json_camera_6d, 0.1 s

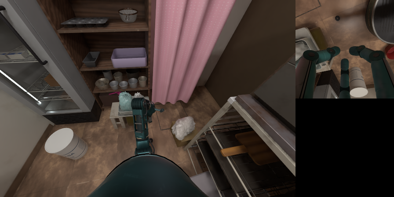R 1 143 715, 0 67 74, -64 57 -51, 23, tips 0 -20 153, 17 10 152, -17 10 153. Base. Head 0 48. Camera 1317, 0 -67 -74
{"arm": {"position": [0.001, 0.143, 0.715], "rotation": [0.764, 0.477, -0.433, -0.645, 0.569, -0.510], "gripper": 0.023, "thumb": [0.000, -0.020, 0.153], "index": [0.017, 0.010, 0.152], "middle": [-0.017, 0.010, 0.153]}, "base": [0.000, 0.000, 0.000], "head": [0.003, 0.838]}

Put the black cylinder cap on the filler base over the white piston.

{"arm": {"position": [0.001, 0.156, 0.729], "rotation": [0.764, 0.477, -0.434, -0.645, 0.569, -0.510], "gripper": 0.023, "thumb": [0.000, -0.021, 0.152], "index": [0.017, 0.010, 0.153], "middle": [-0.018, 0.010, 0.153]}, "base": [0.000, 0.000, 0.000], "head": [0.003, 0.838]}
